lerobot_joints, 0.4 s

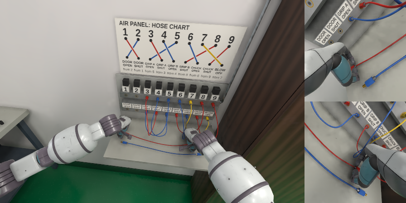R joints 72 35 -73 86 40 -51 23, 820 -91 1, 14 -11 -98, 85 53 7, 5, tips 24 40 133, 27 77 135, 9 55 93. L joints 36 37 -31 108 9 -82 42, 697 295 1, 4 18 -98, -98 -20 -7, 5, tips 24 -40 133, 27 -77 135, 9 -54 93. Torso joints 537. Base. Camera 276 -102 708, 70 35 -63, 48 -88 4
{"right_j1.pos": 72.1, "right_j2.pos": 34.6, "right_j3.pos": -73.2, "right_j4.pos": 86.2, "right_j5.pos": 40.3, "right_j6.pos": -50.5, "right_j7.pos": 23.5, "right_grip.pos": 4, "right_thumb_x.pos": 24.3, "right_thumb_y.pos": 40.0, "right_thumb_z.pos": 133.3, "right_index_x.pos": 26.7, "right_index_y.pos": 76.8, "right_index_z.pos": 135.3, "right_middle_x.pos": 8.8, "right_middle_y.pos": 54.6, "right_middle_z.pos": 92.7, "left_j1.pos": 36.4, "left_j2.pos": 37.5, "left_j3.pos": -30.5, "left_j4.pos": 107.9, "left_j5.pos": 9.1, "left_j6.pos": -82.4, "left_j7.pos": 42.4, "left_grip.pos": 4, "left_thumb_x.pos": 24.4, "left_thumb_y.pos": -40.0, "left_thumb_z.pos": 133.2, "left_index_x.pos": 26.6, "left_index_y.pos": -76.6, "left_index_z.pos": 135.1, "left_middle_x.pos": 8.7, "left_middle_y.pos": -54.4, "left_middle_z.pos": 93.0, "t1.pos": 537.2, "forward.pos": 0.0, "left.pos": 0.0, "turn_left.pos": 0.0}

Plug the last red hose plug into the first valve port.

{"right_j1.pos": 72.1, "right_j2.pos": 34.5, "right_j3.pos": -73.2, "right_j4.pos": 86.1, "right_j5.pos": 40.1, "right_j6.pos": -50.5, "right_j7.pos": 23.5, "right_grip.pos": 0, "right_thumb_x.pos": 24.3, "right_thumb_y.pos": 44.9, "right_thumb_z.pos": 133.3, "right_index_x.pos": 27.2, "right_index_y.pos": 70.7, "right_index_z.pos": 135.2, "right_middle_x.pos": 8.0, "right_middle_y.pos": 54.6, "right_middle_z.pos": 92.9, "left_j1.pos": 36.5, "left_j2.pos": 37.5, "left_j3.pos": -30.5, "left_j4.pos": 107.8, "left_j5.pos": 9.1, "left_j6.pos": -82.4, "left_j7.pos": 42.4, "left_grip.pos": 0, "left_thumb_x.pos": 24.4, "left_thumb_y.pos": -45.0, "left_thumb_z.pos": 133.2, "left_index_x.pos": 27.1, "left_index_y.pos": -70.5, "left_index_z.pos": 135.2, "left_middle_x.pos": 7.9, "left_middle_y.pos": -54.4, "left_middle_z.pos": 92.8, "t1.pos": 537.0, "forward.pos": 0.0, "left.pos": 0.0, "turn_left.pos": 0.0}
